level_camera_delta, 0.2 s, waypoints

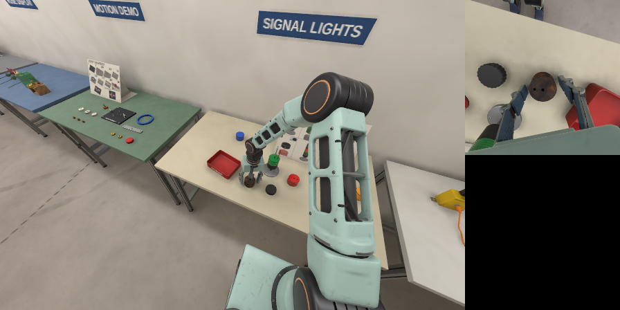R 96 731 448, 0 100 0, -100 0 -7, 78. Base. Camera 763, 0 76 65, 100 0 0

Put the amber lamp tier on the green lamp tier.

R505471499500500500499 B500500500
